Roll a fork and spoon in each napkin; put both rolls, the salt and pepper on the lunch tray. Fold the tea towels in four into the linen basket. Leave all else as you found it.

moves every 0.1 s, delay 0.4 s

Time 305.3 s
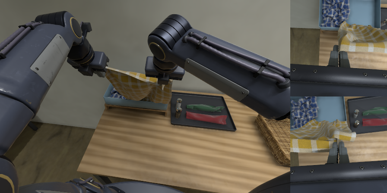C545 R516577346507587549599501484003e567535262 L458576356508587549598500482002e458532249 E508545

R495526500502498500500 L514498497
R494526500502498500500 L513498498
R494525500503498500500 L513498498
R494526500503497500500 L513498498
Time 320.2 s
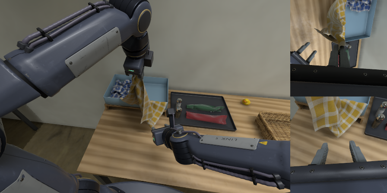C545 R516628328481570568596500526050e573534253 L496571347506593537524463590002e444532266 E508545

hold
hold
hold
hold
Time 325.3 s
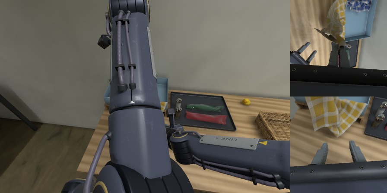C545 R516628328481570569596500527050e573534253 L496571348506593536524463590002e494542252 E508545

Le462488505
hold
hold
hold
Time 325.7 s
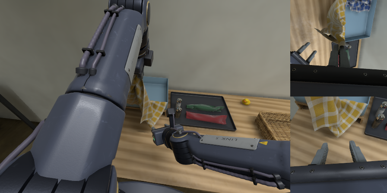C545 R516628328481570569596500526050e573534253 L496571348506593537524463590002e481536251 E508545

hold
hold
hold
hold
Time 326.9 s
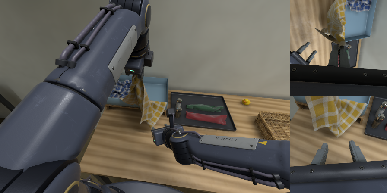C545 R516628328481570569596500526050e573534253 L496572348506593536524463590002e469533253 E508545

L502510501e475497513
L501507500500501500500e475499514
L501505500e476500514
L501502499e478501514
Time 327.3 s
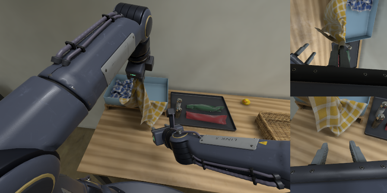C545 R516628328481570568596500526050e573534253 L497577349506593536524463590002e464532255 E508545

Le480501513
L500496498e482502512
L499493498e485502510
L499490497e486502509
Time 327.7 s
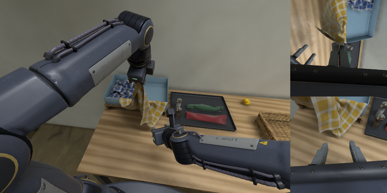C545 R516628328481570569596500526050e573534253 L498580350506593536525463590002e453532261 E508545

L498489497e488502508
L497487497e490502507
L498487496e492502505
L498488496e494501504
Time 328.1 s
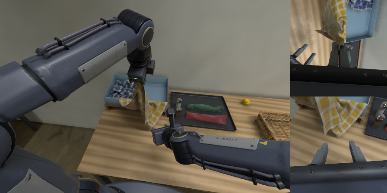C545 R516628328481570569596500526050e573534253 L498579349507593536525463589002e444532267 E508545

L498490497500499500500e496501503
L498492497e497501502
L499495498e498501501
L500497498
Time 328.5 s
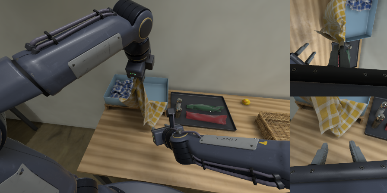C545 R516628328481570568596500526050e573534253 L497574348507593536525463589002e441533270 E508545

hold
hold
hold
hold
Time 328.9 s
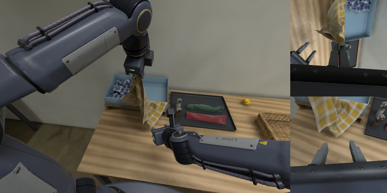C545 R516628328481570568596500526050e573534253 L496571348506593537525463590002e440533271 E508545

hold
hold
hold
hold
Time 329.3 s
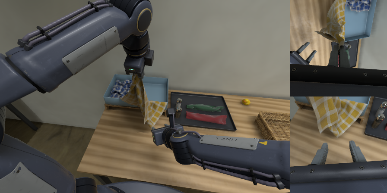C545 R516628328481570569596500526050e573534253 L496571348506593536525463590002e440533271 E508545

hold
hold
hold
L500500498
hold
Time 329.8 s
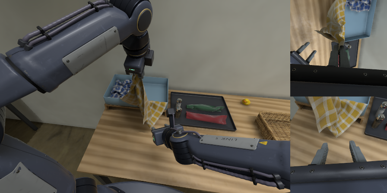C545 R516628328481570568596500526050e573534253 L496571348506593536525463590002e440533271 E508545

L502501498
L503502498e497501504
L504504498e495502506
L503504498e495502506
L504504498500501500500e496502506
L505504498e496502507
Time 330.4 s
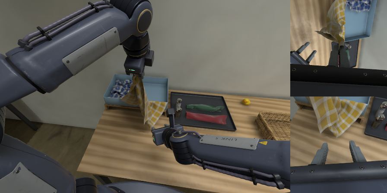C545 R516628328481570569596500526050e573534253 L497572348506593536525463590002e440534271 E508545

L505504498e495503509
L504504498500501500500e494503509
L503503498e494503509
L502502498e493504510
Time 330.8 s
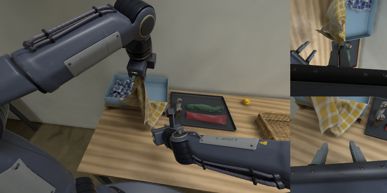C545 R516628328481570568596500526050e573534253 L499574347507593536525463589002e438534274 E508545

L501500499e493505511
Le493505512
L499498499e492505512
L497497499e491506512
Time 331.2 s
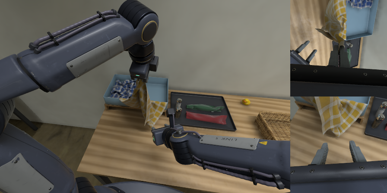C545 R516628328481570569596500526050e573534253 L500575347507593536526463589002e435536278 E508545

L496496499e492506512
L496495500500499500500e493506512
L495494499e493507512
L495494499500499500500e493507510
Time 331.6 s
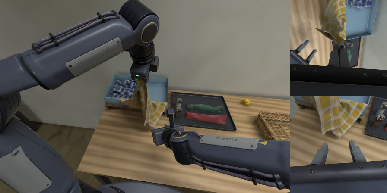C545 R516628328481570569596500526050e573534253 L500575347507593536526463589002e432538284 E508545

L495494499e494506509
L496494499500499500500e495505508
L496495499e497504507
L497497499500499500500e498503505
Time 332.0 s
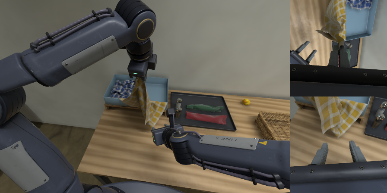C545 R516628328481570568596500526050e573534253 L499574347507593536526463589002e430540287 E508545

hold
hold
L500499499
hold
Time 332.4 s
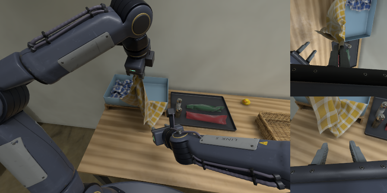C545 R516628328481570568596500526050e573534253 L496571348507593536525463590002e427542291 E508545

hold
hold
L500499498
hold
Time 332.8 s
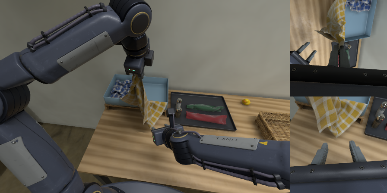C545 R516628328481570569596500526050e573534253 L496571348506593536524463590002e427543291 E508545

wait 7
R492497497499507500500
R485496494498514500500
R481495491497518499500
R481495491497518500500
R480495491498518500500
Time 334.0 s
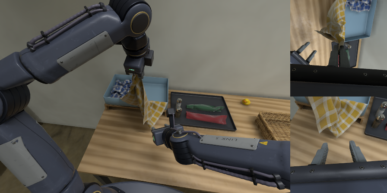C545 R516628328482571569597500525050e572534254 L496571348506593536524463590002e427542291 E508545

R482497493498517500500
R483499501498517500500
R484501510498518500500
R486503514499518500500
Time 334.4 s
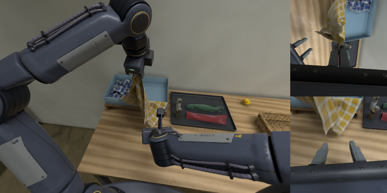C545 R508626325500573568600500500050e561533261 L496571348506593536524463590002e428542291 E508545

R486503514499517500500
R485502513499518501500
R486502512499516501500
R492501507500510500500
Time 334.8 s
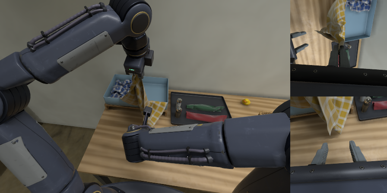C545 R501626326515575564597500477050e551535267 L496571348506593536524463590002e428542291 E508545

R498500501500503500500
hold
hold
hold
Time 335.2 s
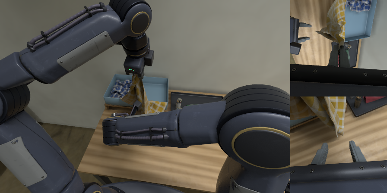C545 R495628333532577556587499451050e536539275 L496571347506593536524463590002e428542291 E508545

hold
hold
R502500499
hold
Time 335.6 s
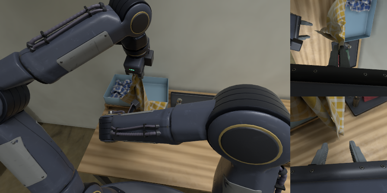C545 R494628333532577556587500450050e536539275 L496571347507593536524463590002e428542291 E508545

R501499499
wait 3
R504508505500500500497
R508516511500500500494
R510520513
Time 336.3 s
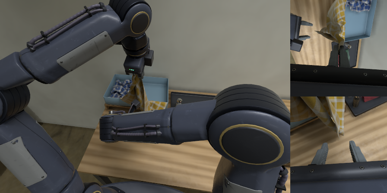C545 R495628333532577556587500450050e536539275 L496571347507593536524463590002e428542291 E508545

R509519513500500500496
R509520513
R508518512
R505511507
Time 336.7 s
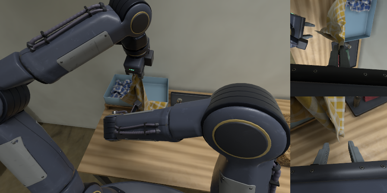C545 R497633337532577555587499450044e535541278 L496571348507593536524463590002e428542291 E508545

hold
hold
R500499499501500500460
hold
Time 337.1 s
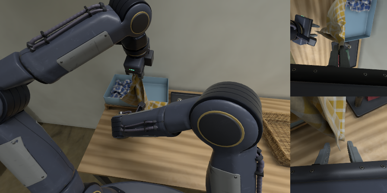C545 R500641342533577555587499450040e533544282 L496571347507593536524463590002e428542291 E508545

hold
hold
hold
hold
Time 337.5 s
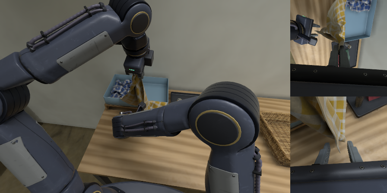C545 R500641342533576556587500450040e533544283 L496571347507593536524463590002e428542291 E508545

hold
hold
hold
hold
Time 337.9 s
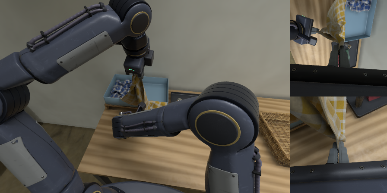C545 R500641342533576556587500450002e533544283 L496571347507593536524463590002e428542291 E508545

R506496495499496499500 L499498499501506503500
R512492491497492497500 L497497498502513505500
R515490489497491496500 L496496498502515506500
R514491489497491496500 L496496498501515507500
R514492490497491495500 L495497499501515507500
R515492490497491495500 L496497499501515506500
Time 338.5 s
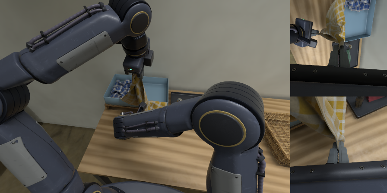C545 R502639340531577556589497455002e536542281 L496570347507593537534463587002e427542290 E508545

R514491490497491495500 L496496498501515506500e496502502
R513489490497490496500 L496496497502516507500e496502502
R513489491497491496500 L495497498502516507500
R514489491497491496500 L496496498501515506500
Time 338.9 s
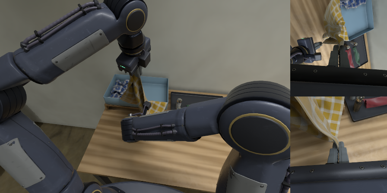C545 R508636337528577557594489468002e544539276 L493569347506593537555466576002e426542290 E508545

R514489492497491495500 L496496498501515506500
R513489492497490495500 L496497498501515507500
R512488493497491496500 L496497497502515506500
R512486493497491496500 L496496497501515506500
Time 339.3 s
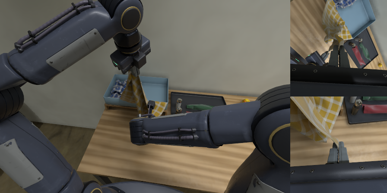C545 R513632333526578557596483480002e550536273 L492568347506592538572470562002e425543290 E508545

R512486493497491495500 L496496498501515506500e497503503
R512486493498490495500 L496496498502515507500e497503504
R511487493498491496500 L495497498502515507500
R511486493497491496500 L496496498501515506500
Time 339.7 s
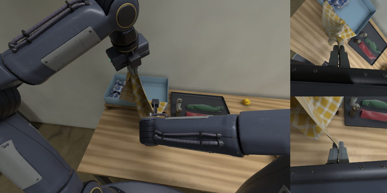C545 R518627331523579557597476495002e559535266 L490567347506592538587476544002e423543289 E508545

R511485494497491495500 L496496498501516506500
R510484496497490495500 L496497498501516506500
R509484496497491496500 L496497498502515506500
R510484496497491496500 L495497498502515507500
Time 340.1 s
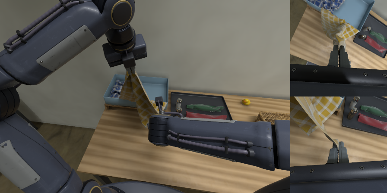C545 R524621328519580557595469511002e569534257 L488565346506592538597485520002e422544289 E508545

R510484496497491496500 L495496498501515507500
R510484496497491496500 L496496498501515506500
R509482496498491495500 L496497498501515506500
R508481497498491495500 L496497497502515507500e498498493
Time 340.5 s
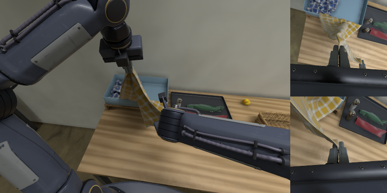C545 R527615326517581556590465524002e574534252 L486565346507592539600493499002e420544289 E508545

R508481498497490495500 L495496497502516507500
R508482498497490496500 L495496497502516507500
R508481498497491496500 L495496498502516507500
R507481498497491495500 L496496498502515507500
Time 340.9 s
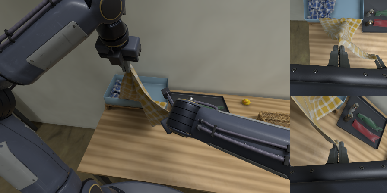C545 R531608325515582555584460537002e579535245 L484563346507592539597503476002e419545289 E508545

R506481500498491495500 L496496498501515507500e499499497
R506480501498491496500 L496497498501515507500e500497492
R506480500497491496500 L495496498502515507500
R506480500497490496500 L495496497502516507500
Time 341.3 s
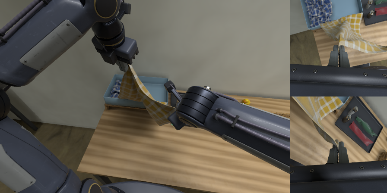C545 R535600325512584553575457551002e582537240 L482562345507592540588513454002e418544287 E508545

R506480501498491495500 L495496497501516507500e498499495
R505479501498491495500 L496497498501516507500e500497491
R504478501497491496500 L496497498502516507500
R503478502497490496500 L496496498502515507500
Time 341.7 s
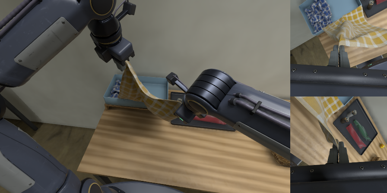C545 R537591326510585551564455562002e583537237 L480561345506591540573523436002e418544285 E508545

R502478503497490495500 L496496498501515507500
R502478503497491495500 L495497498501516507500e498500496
R502478503498491496500 L495497498502516506500e499498490
R501477502498491496500 L496496497502516506500e499499493
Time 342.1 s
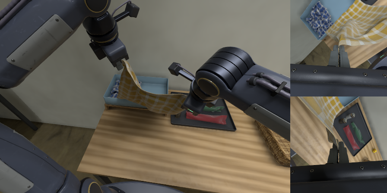C545 R539581327508587549550454573002e583537237 L478559344506591541551532420002e417543282 E508545

R500477502497491496500 L496496497502515507500
R499476504497490495500 L495496498502516507500
R498477504497490495500 L495496499501516507500e498499497
R498477504498491496500 L495496498501515507500e501497493
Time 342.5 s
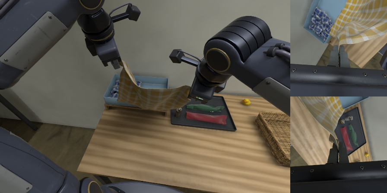C545 R540572328508588546536454581002e582537240 L476558344507591541528538412002e417543280 E508545

R498477504498491496500 L496497497502515507500e500499495
R499478503498492496500 L497497497502515506500e497502500
R499486502498495497500 L497498498501509504500
hold
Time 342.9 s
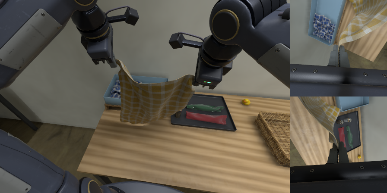C545 R539562331507590543521456587002e579535245 L474557344507591541502541409002e416543278 E508545

R501499499
L501499498500501500500
hold
L500499499500500500500
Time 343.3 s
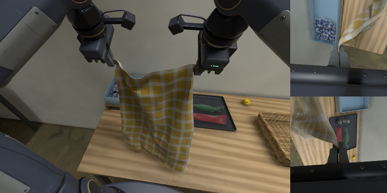C545 R539556332507591541513458590002e576535249 L473556343507591542487542410002e415543278 E508545

hold
hold
hold
hold
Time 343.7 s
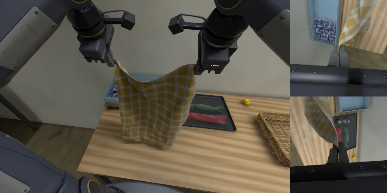C545 R539556332507591542513458590002e576535250 L473556343508591541487542410002e415543279 E508545

R499499498
hold
hold
hold
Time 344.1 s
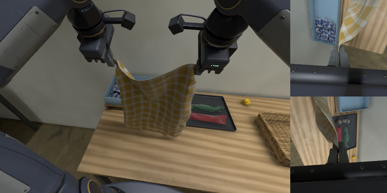C545 R539556332507591542513458590002e576535249 L473556343508591541487542410002e415543278 E508545

hold
hold
hold
hold
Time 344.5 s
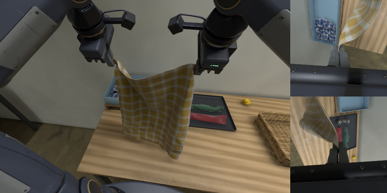C545 R539556332507591542513458590002e576535250 L473556343508591541487542410002e415543278 E508545

hold
hold
hold
hold
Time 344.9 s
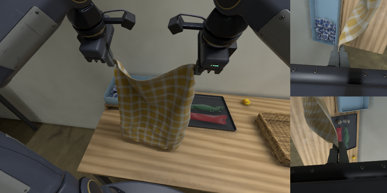C545 R539556332507591542513458590002e576535250 L473556343508591541487542410002e415543279 E508545

hold
hold
hold
hold
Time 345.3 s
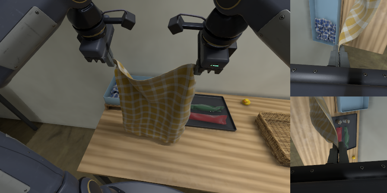C545 R539556332507591542513458590002e576535250 L473556343508591541487542410002e415543279 E508545

hold
hold
hold
hold
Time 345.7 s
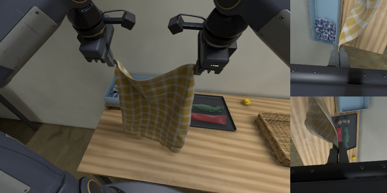C545 R539556332507591542513458590002e576535250 L473556343508591541487542410002e415543279 E508545

hold
hold
hold
hold
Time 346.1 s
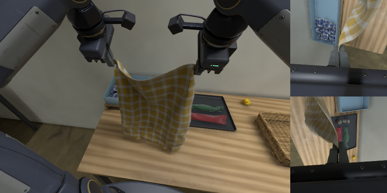C545 R539556332507591542513458590002e576535250 L473556343508591541487542410002e415543279 E508545

hold
hold
hold
hold
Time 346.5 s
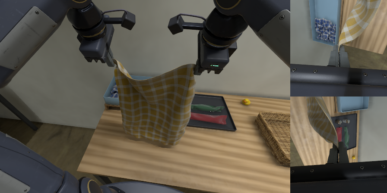C545 R539556332507591542513458590002e576535250 L473556343508591541487542410002e415543279 E508545

hold
hold
hold
hold
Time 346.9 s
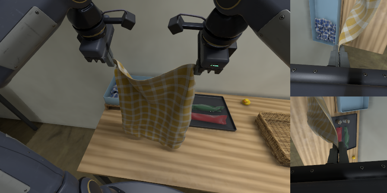C545 R539556332507591542513458590002e576535250 L473556343508591541487542410002e415543279 E508545

hold
hold
hold
hold
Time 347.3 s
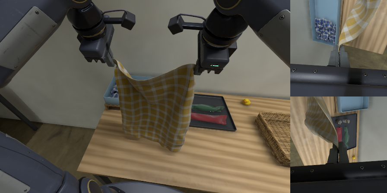C545 R539556332507591542513458590002e576535250 L473556343508591541487542410002e415543279 E508545

hold
hold
hold
hold
